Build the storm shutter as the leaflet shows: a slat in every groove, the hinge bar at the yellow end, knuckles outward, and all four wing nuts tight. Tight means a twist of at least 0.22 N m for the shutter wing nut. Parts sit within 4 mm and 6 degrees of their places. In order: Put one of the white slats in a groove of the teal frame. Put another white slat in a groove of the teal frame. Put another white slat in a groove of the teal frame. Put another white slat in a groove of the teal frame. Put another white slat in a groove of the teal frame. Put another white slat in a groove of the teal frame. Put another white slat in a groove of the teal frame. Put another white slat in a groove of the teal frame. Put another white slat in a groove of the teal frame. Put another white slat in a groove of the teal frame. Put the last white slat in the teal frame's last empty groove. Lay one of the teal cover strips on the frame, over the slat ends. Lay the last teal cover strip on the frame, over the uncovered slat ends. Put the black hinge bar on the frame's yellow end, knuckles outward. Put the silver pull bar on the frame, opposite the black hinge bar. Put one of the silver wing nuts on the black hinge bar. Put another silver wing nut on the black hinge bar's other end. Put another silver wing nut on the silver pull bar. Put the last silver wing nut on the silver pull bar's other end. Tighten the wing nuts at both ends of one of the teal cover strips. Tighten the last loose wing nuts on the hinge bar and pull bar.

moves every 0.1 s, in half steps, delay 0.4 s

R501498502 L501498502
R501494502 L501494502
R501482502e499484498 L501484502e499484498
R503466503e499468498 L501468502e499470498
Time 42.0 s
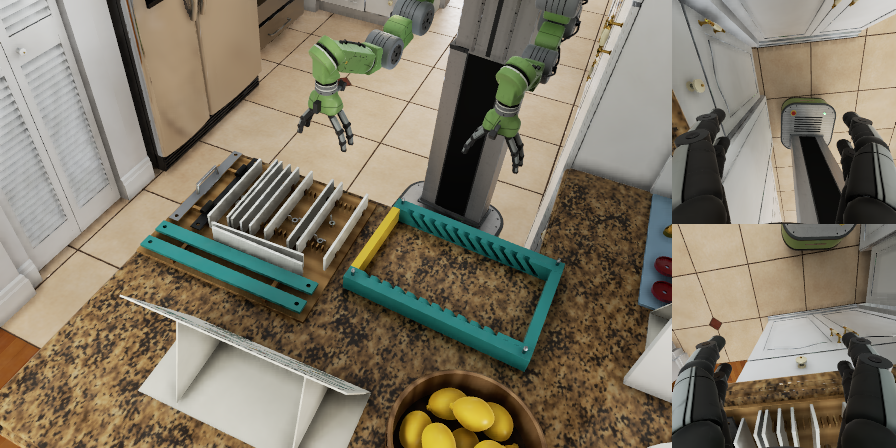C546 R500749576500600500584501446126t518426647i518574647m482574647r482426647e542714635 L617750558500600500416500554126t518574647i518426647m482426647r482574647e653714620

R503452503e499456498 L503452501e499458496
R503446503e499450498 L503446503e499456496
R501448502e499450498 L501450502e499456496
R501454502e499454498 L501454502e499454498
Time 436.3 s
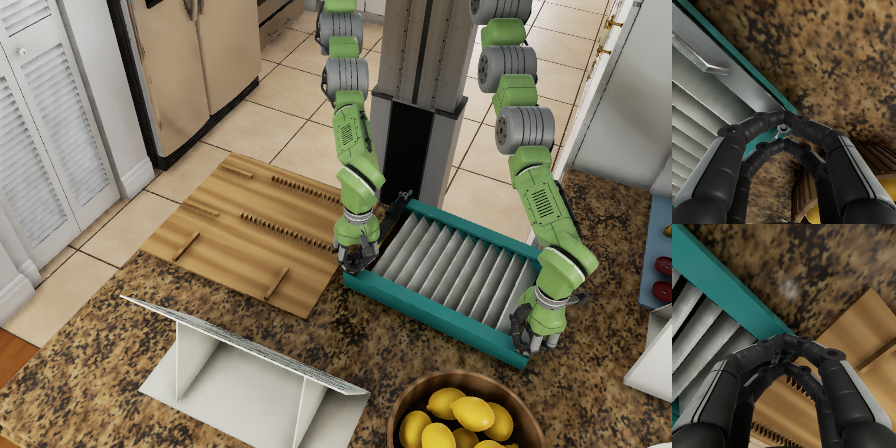C546 R519745455501600501404501472000t518495645i518504646m482505646r482496646e512676532 L605746405500600500524500403000t518504646i518495644m482496645r482504645e600671483

R496498507 Lt500481489i500524486m500525485r500475484
Lt500484491i500519490m500521489r500479488
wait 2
R497492505500452500500 L499490506500452500500
R498486504500402500500 L499482506500402500500
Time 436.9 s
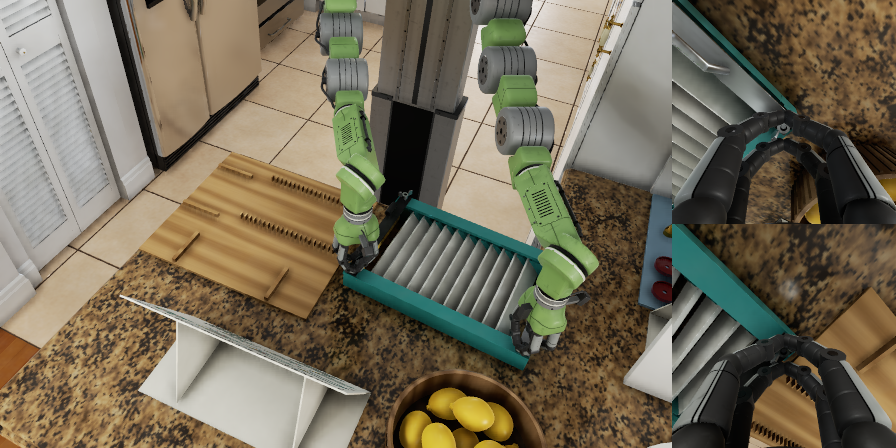C546 R519745455501600500404501472000t518495645i518504646m482505646r482496646e512677533 L605746405500600500524500403000t518504646i518495645m482495645r482505646e600671483

R501482503498382499500 L499478506500382500500t500482490i500522488m500523486r500476486
R501482503498380499500 L498482508500380500500t500479487i500526484m500528482r500472482
R498486504500380500500 L498488508500380500500t500476485i500530480m500532479r500468478
R498492504500380500500 L496494507500380500500t500473482i500534476m500535475r500464474
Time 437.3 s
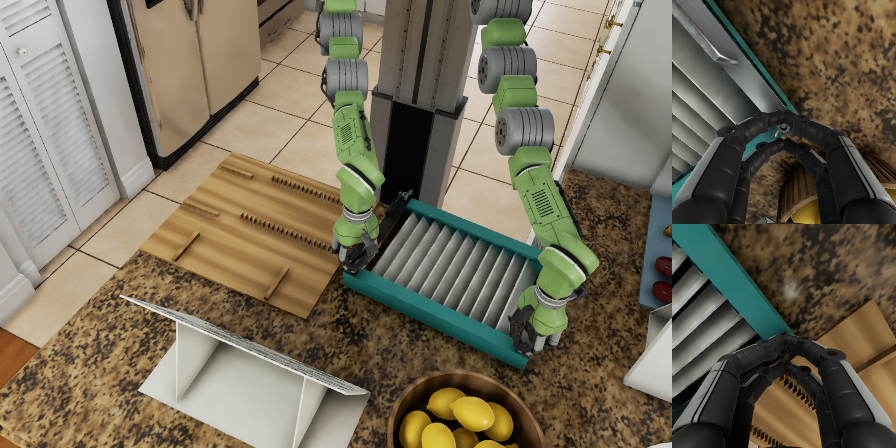C546 R519744455500600501414501449000t518495645i518504646m482505646r482496646e512677533 L605745405500600500547500412000t518504646i518494645m482495646r482505646e600672483

R498496504500380500500e499512493 L497494505500380500500t500470479i500537472m500538470r500461469e498494495
R498498504500380500500 L498496504500380500500t500468476i500540468m500541466r500458465
R500498504500380500500 L500498504500380500500
R499498506500380500500 L500496504500380500500
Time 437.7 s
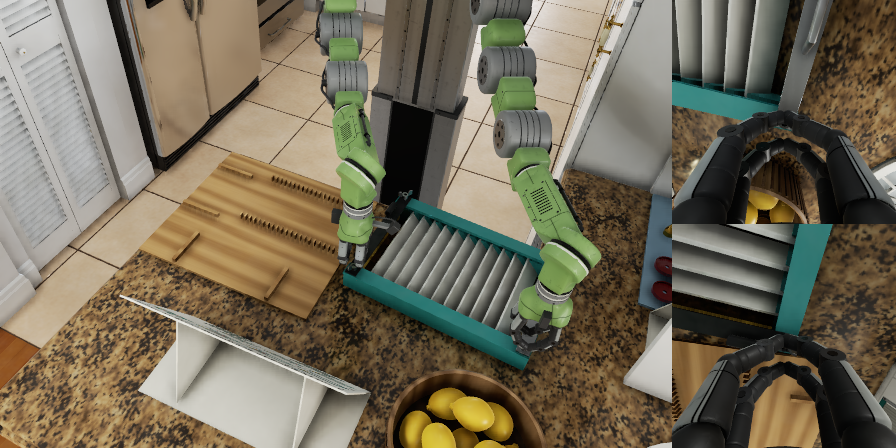C546 R518741455500600500485500401000t518495645i518504646m482505646r482496646e512679533 L605742406500600500598500481000t518504646i518495644m482495645r482505646e600674484

R500498504500382500500 L501498507500382500500
R498500504500380500500 L501496507498380499500
R500504504500380500500 L498502508500380500500
R499508506500386500500 L499506506499386502500
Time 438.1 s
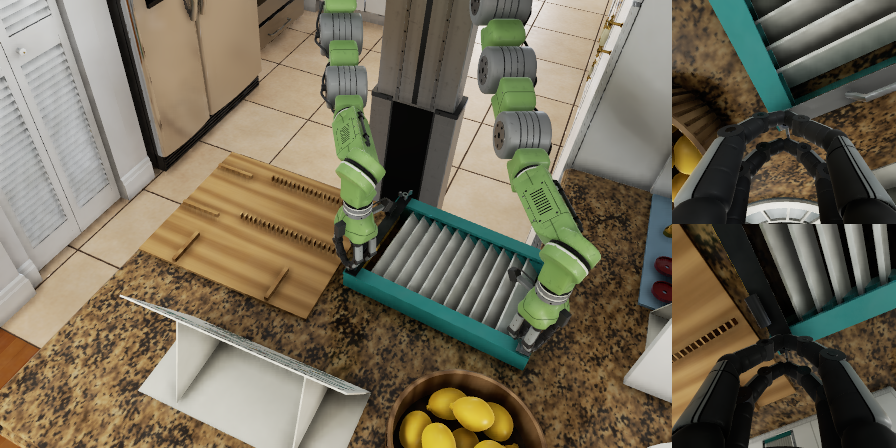C546 R518741455500600500568500427000t518495645i518504646m482505646r482496646e512681533 L605742405500600500576500565000t518504646i518495644m482496645r482504645e600674483

R499514506500406500500 L499510506498406499500
R498516504498438499500 L499514506498438499500
R498512504498510499500 L498510504500508500500
R498504504500576500500 L500502504500576500500
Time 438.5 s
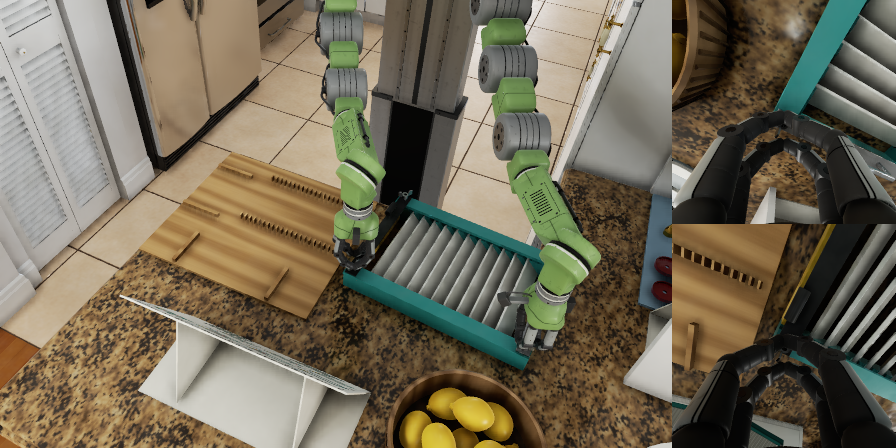C546 R518743455500600500599500517000t518495645i518504646m482505646r482496646e512684533 L605743406500600500487500599000t518504646i518495644m482496645r482504645e600676483

R498498504500606500500 L499498506500608500500
R498498504500612500500 L497498505500614500500
R499498506500612500500e499492497 L497498505500612500500
R499498506500614500500 L497498505500612500500
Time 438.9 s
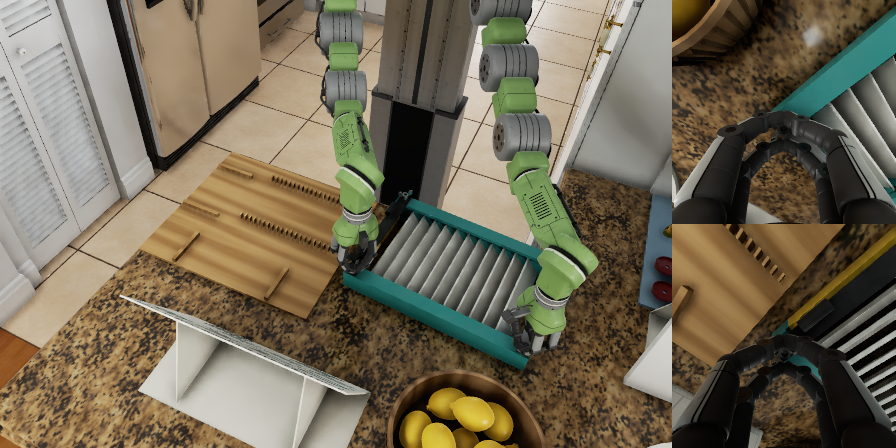C546 R518745455500600500599500516000t518495645i518504646m482505646r482496646e512684533 L605746406500600500488500599000t518504646i518495644m482496645r482505645e600675483

R498498504500614500500 L497498505500612500500
R498500504500612500500e501490494 L499496506500612500500
R498498504500612500500 L498496508500612500500e500494500
R498498504500612500500 L498498508500612500500
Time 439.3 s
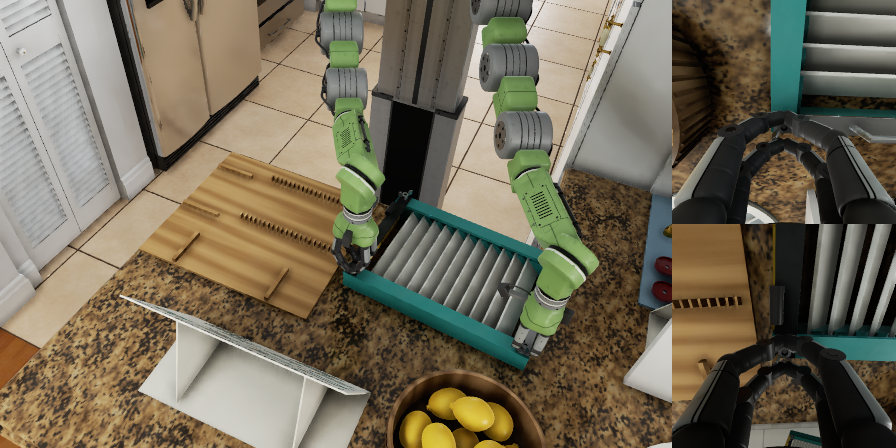C546 R518745455500600500584500446000t518495645i518504646m482505646r482496646e512683533 L605746405500600500557500582000t518504646i518495644m482496645r482505645e600674483

R498498504500612500500 L498498508500612500500
R497498505500612500500 L496498507500612500500
R498498504500612500500e499492497 L497498505500614500500
R498498504500612500500 L499498506500612500500
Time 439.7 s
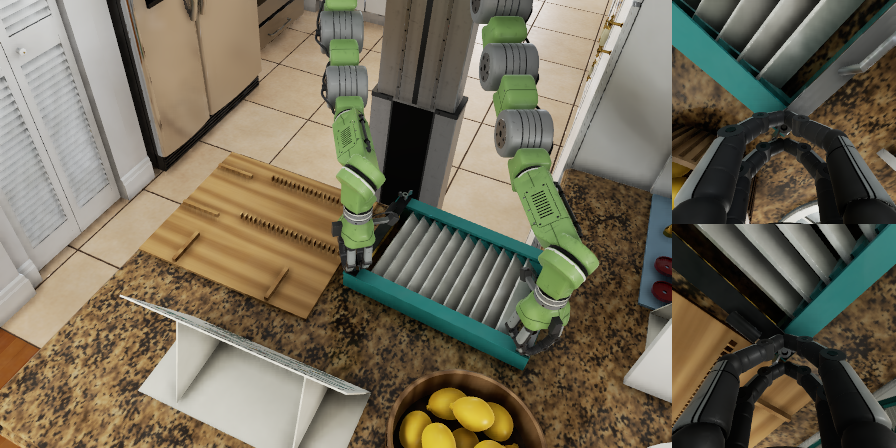C546 R519745455500600501516501401000t518495645i518504646m482505646r482496646e512681533 L605746405500600500599500512000t518504646i518495644m482496645r482505645e600673483

R498498504500614500500 L499496506498612499500
R497498505500596500500 L500494504498596499500
R497492505500516500500 L500488504500518500500
R498486504498430499500 L502482505500430500500
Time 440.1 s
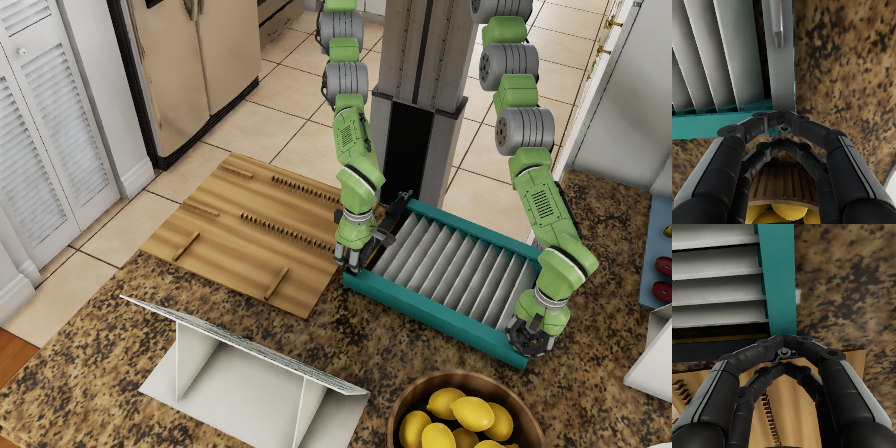C546 R519745455501600501438501422000t518495645i518504646m482505646r482496646e512679533 L605746405499600500575501434000t518504646i518495644m482496645r482505645e600672482

R498480504498388499500 L499480506500388500500t500471480i500537473m500538471r500461470
R498482504500380500500 L499482506500380500500t500468476i500540468m500541466r500458465
R501486503500380500500 L497486505500380500500
R501494503500382500500 L497492505500380500500
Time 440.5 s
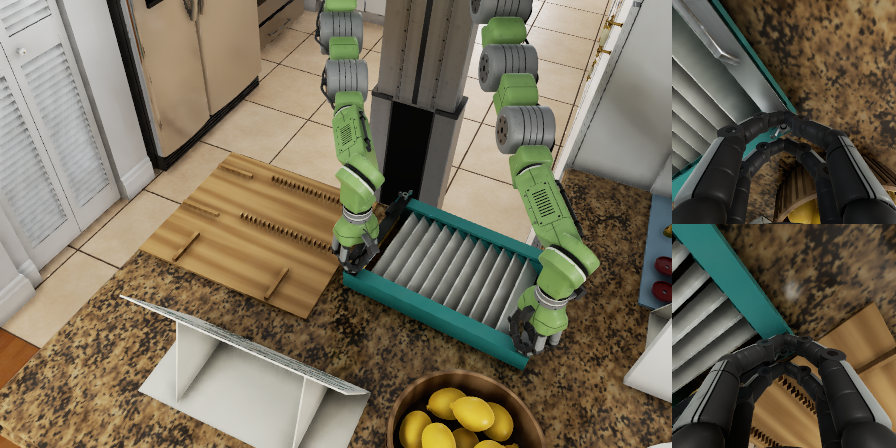C546 R519744455501600501414501449000t518495645i518504646m482505646r482496646e512677533 L605745405500600500547501412000t518504646i518495644m482496645r482505645e600670482

R500496504498380499500e500514496 L499494506500380500500t501468477e500494496
R500498504500380500500e499508497 L500498509500380500500e499504497
R500498504500380500500e501496494 L498498508500380500500e498508499
R500498504500380500500 L498498508500380500500
